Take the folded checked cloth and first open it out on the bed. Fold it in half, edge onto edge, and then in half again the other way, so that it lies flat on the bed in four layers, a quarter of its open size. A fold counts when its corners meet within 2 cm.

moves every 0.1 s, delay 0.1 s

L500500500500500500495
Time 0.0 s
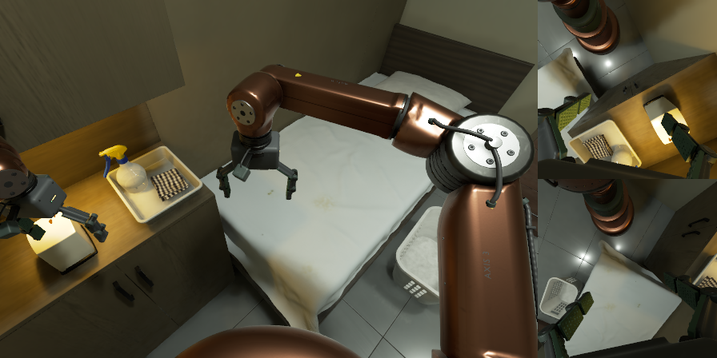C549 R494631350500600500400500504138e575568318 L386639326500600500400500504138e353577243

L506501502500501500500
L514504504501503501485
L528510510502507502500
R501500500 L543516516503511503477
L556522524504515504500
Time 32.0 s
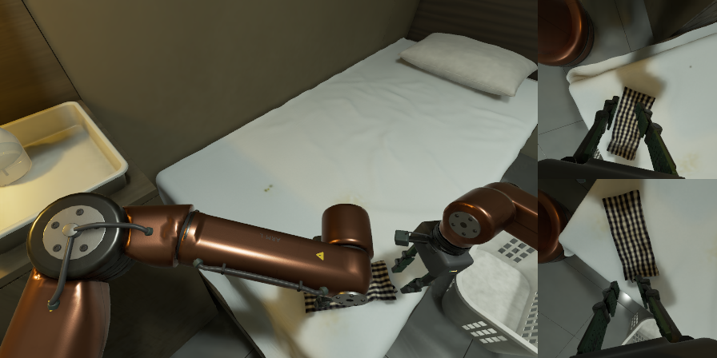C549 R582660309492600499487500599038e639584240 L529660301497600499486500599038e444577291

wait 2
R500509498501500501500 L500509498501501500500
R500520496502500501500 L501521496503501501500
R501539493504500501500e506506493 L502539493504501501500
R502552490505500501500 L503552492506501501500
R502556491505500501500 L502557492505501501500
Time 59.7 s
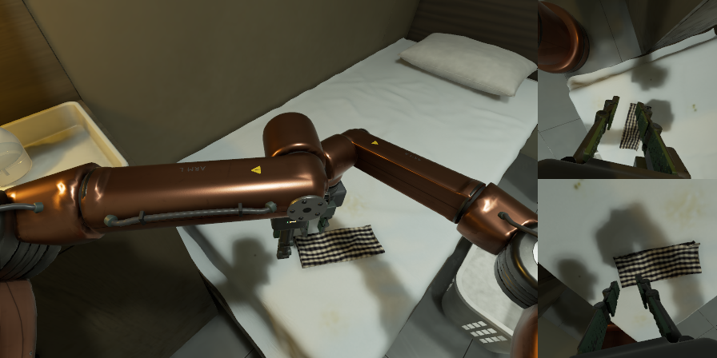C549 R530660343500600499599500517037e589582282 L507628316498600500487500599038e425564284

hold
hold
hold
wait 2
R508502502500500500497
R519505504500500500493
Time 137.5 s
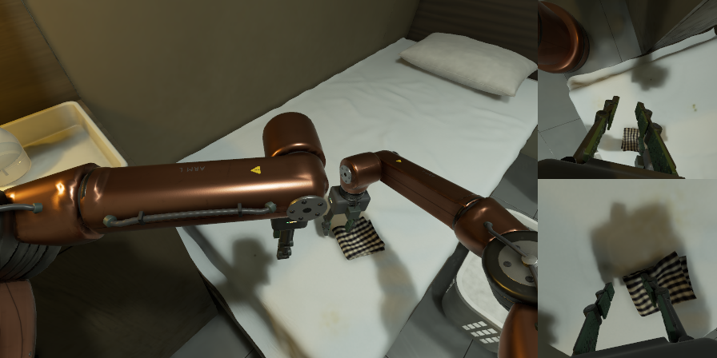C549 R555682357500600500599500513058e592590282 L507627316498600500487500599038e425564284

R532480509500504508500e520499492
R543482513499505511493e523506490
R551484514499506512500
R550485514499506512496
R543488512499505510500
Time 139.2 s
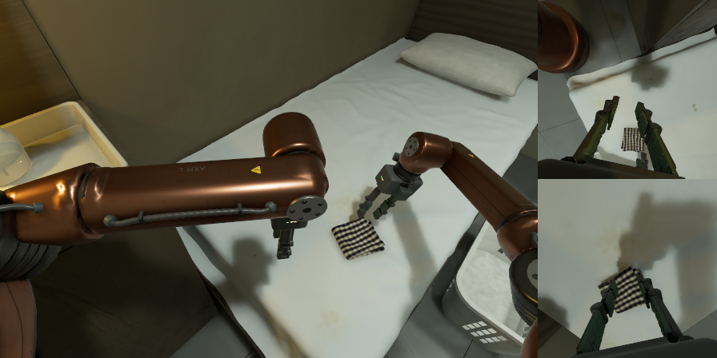C549 R580674364480598499598520503043e602597279 L507627316498600500487500599038e425564284

R499530499500501498500
R499526499500501498500
R499521499
R500517499
R500514499500500500497
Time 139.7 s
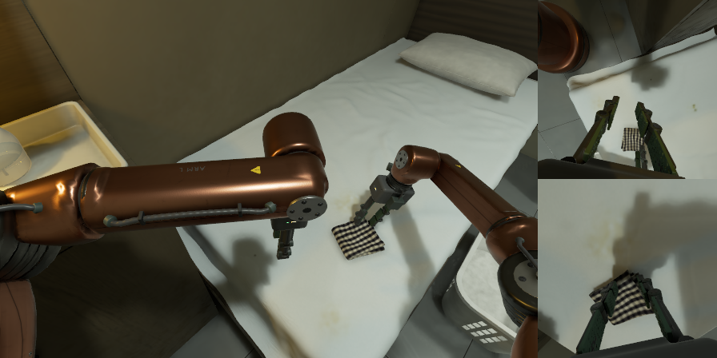C549 R579684364482598499598518502043e602602279 L507627316498600500487500599038e425564284

R501509500500498501506
R502505500500497502490
R503502499500495503496
R504502499500494504496
R504501499500493504500
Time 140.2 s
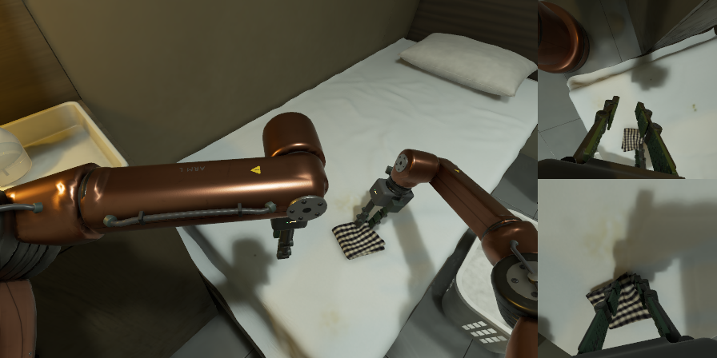C549 R580686364479598498598521506034e601605280 L507627316498600500487500599038e425564284

R504501499500493504500
R503501499500494503500
hold
hold
hold
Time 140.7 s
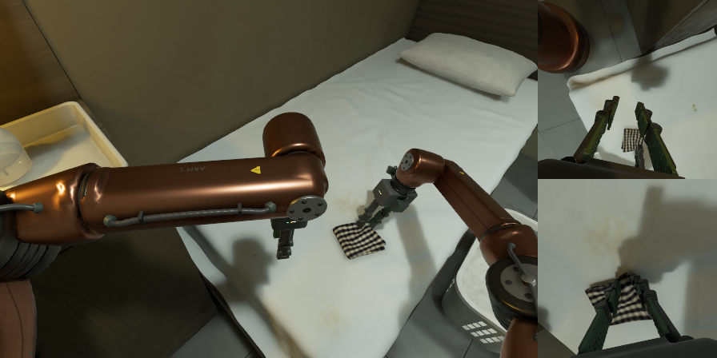C549 R581686364476597497596525513032e601607280 L507627316498600500487500599038e425564284

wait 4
R500501499500502499504
R499501500500504498506
R498501500500506497500
R498500500500506497500
R499494500
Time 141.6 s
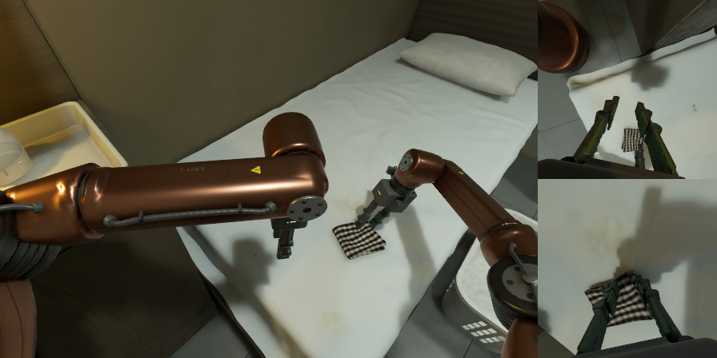C549 R581687364477597498597523509038e601606280 L507627316498600500487500599038e425564284

R500488499
R501482499500498499500
R502479499500494499500
R503482498500486498503
R504487496500479497504
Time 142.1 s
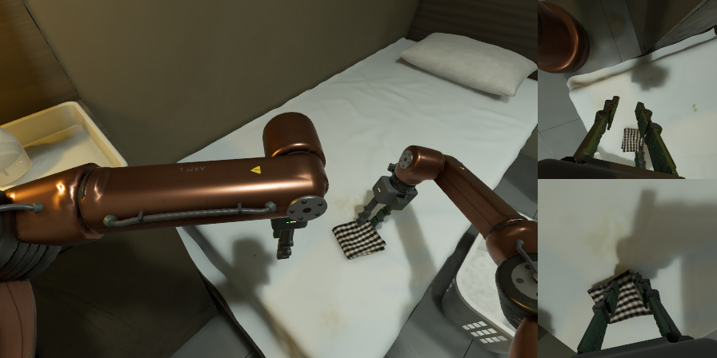C549 R581682364479598498597521510038e601602279 L507627316498600500487500599038e425564284

R504491495500473496500
R504492494500469496500
R505492494500467496500
R505492494499467496504
R505493493498466496500
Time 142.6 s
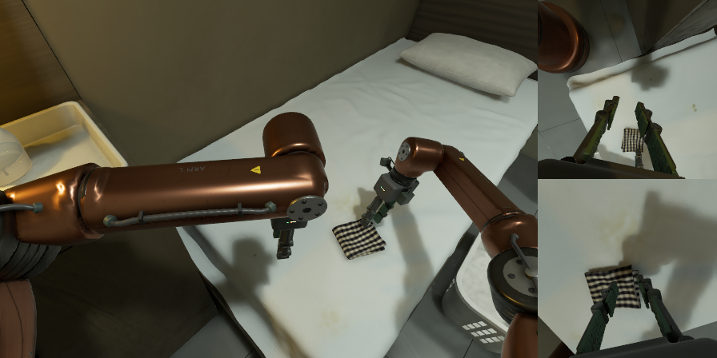C549 R583678362486599491587516546043e597601281 L507627316498600500487500599038e425564284

R505493493497466497500
R505493493497466498500
R505493494496467499503
R505493494496468499500
R504494494496469499500
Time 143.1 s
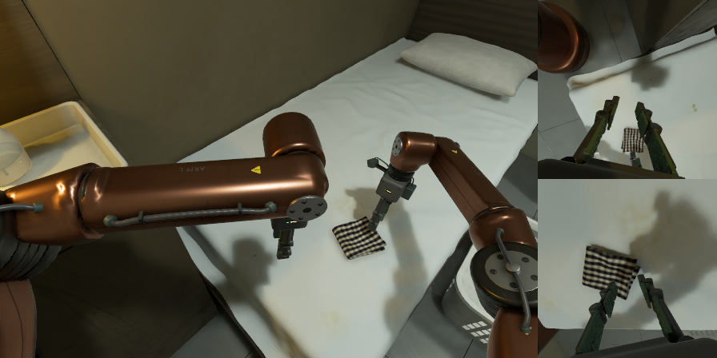C549 R585676359495598483559516579049e591602284 L507627316498600500487500599038e425564284

R504495495496474499500
R503496496497480500500
R502497497498488500500
hold
hold
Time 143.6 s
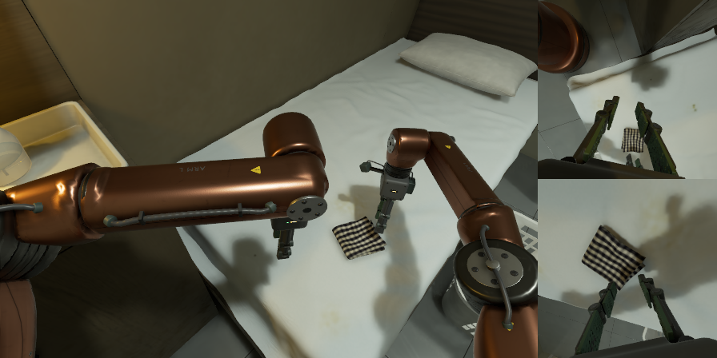C549 R586674358501598479533520592049e588602285 L507627316498600500487500599038e425564284

hold
hold
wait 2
R499508499500501500500
R498516498499502500500
R498523497499503500500
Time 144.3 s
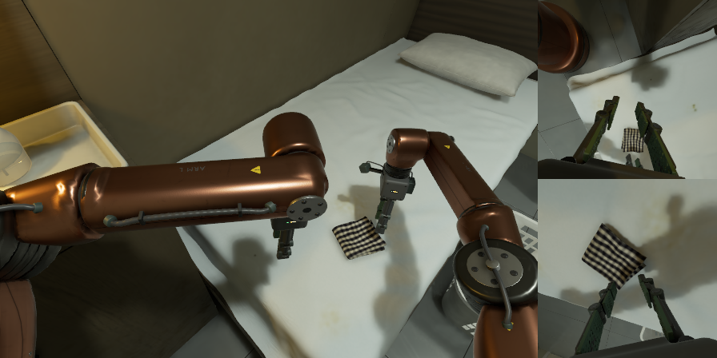C549 R586676358501598478533520592049e588603285 L507627316498600500487500599038e425564284

R498524498500504500500
R499521498500503500500
R499518499
R499515499
R500514499
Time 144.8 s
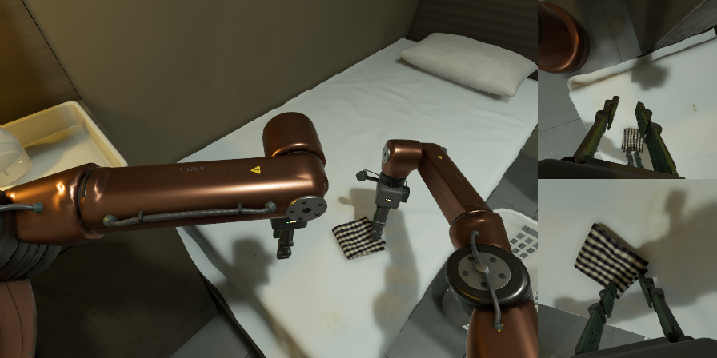C549 R585684357501597478536521591049e587608285 L507627316498600500487500599038e425564284

R501509499501497500500
R501505498502494500504
R501501498502492499500
R501501497502491499507e512485496
R500501497502491499500
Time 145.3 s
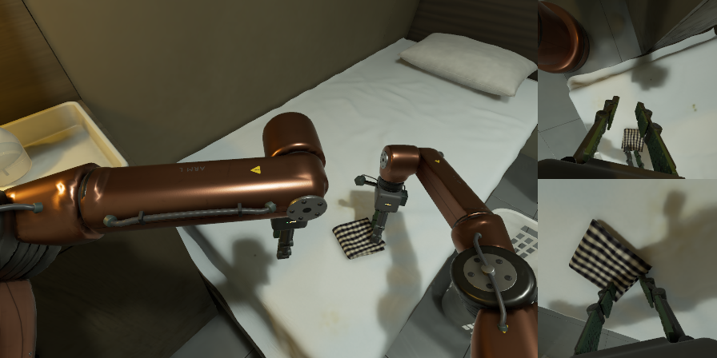C549 R586687357503598480529519594056e590606284 L507627316498600500487500599038e425564284

R501500497502491500504
R501500496502492500500
R501500497502493500500
hold
hold
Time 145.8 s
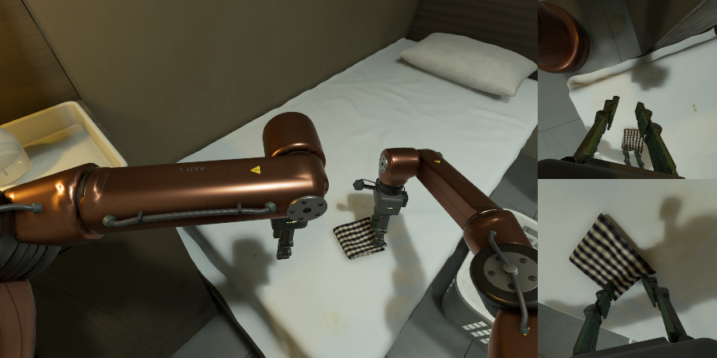C549 R586686355505598483520516597060e594602283 L507627316498600500487500599038e425564284

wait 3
R500500499
hold
hold
R502494499500501500500
R503487500501503500500
R502476500503509499500
R498468501505516499500
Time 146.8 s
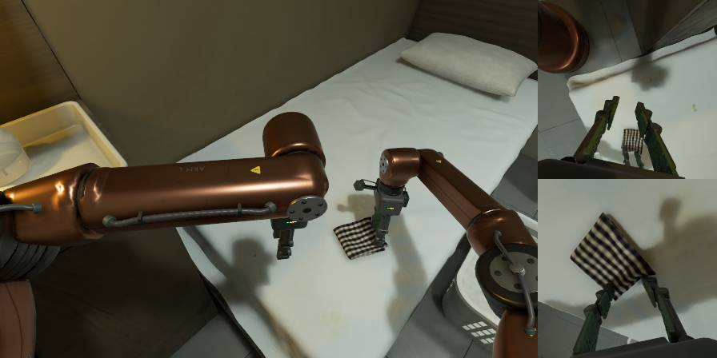C549 R587684355505598483521515597060e596599282 L507627316498600500487500599038e425563284

R490467502506524498500
R484471503506530498500
R478476504505534498500
R475479505505537498500
R474479505505538498500
